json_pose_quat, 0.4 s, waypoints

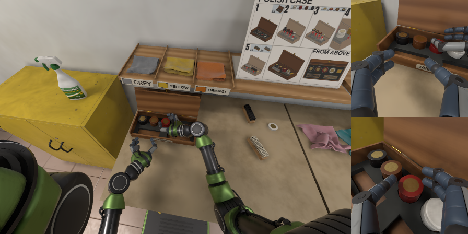R 555 137 876, 67 63 -39, 72 -68 16, 47, tips 0 -33 145, 12 31 146, -12 32 147. L 403 214 890, 92 21 -33, 22 -98 1, 56, tips 0 37 145, 12 -36 147, -12 -36 147. Base. Camera 104 11 1531, 59 9 -80, 14 -99 0
{"right": {"position": [0.555, 0.137, 0.876], "rotation": [0.157, -0.748, -0.369, -0.529], "gripper": 0.047, "thumb": [0.000, -0.033, 0.145], "index": [0.012, 0.031, 0.146], "middle": [-0.012, 0.032, 0.147]}, "left": {"position": [0.403, 0.214, 0.890], "rotation": [0.062, -0.809, -0.092, -0.577], "gripper": 0.056, "thumb": [0.000, 0.037, 0.145], "index": [0.012, -0.036, 0.147], "middle": [-0.012, -0.036, 0.147]}, "base": [0.000, 0.000, 0.000]}

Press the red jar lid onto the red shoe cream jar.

{"right": {"position": [0.550, 0.143, 0.876], "gripper": 0.033, "thumb": [0.000, -0.025, 0.145], "index": [0.012, 0.023, 0.146], "middle": [-0.012, 0.024, 0.146]}, "left": {"position": [0.402, 0.214, 0.891], "index": [0.012, -0.035, 0.146], "middle": [-0.012, -0.037, 0.146]}}
